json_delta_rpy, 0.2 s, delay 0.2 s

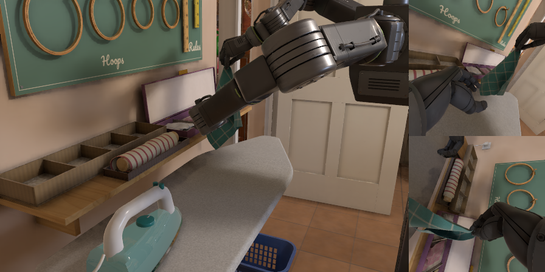R 516 26 1235, 57 -41 -71, 58 81 0, 0, tips 10 37 104, 17 41 105, 2 40 106, -11 38 102, -23 40 92. L 445 216 1108, -16 -90 -41, -98 20 -6, 30, tips 12 -18 104, 18 -61 105, 3 -61 105, -10 -60 102, -24 -63 91. Base. Camera -1 1079 1366, 47 -83 -30, -87 -50 0

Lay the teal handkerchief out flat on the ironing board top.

{"right": {"position": {"x": -0.3, "y": 0.0, "z": 0.1}}, "left": {"position": {"x": 4.1, "y": -13.9, "z": -7.0}, "rotation": {"roll": -3.0, "pitch": 0.9, "yaw": -0.7}, "grip": 0.29, "thumb": {"thumb_x": -0.5, "thumb_y": -1.0, "thumb_z": 0.0}, "little": {"little_x": 0.4, "little_y": 1.3, "little_z": 0.0}}}
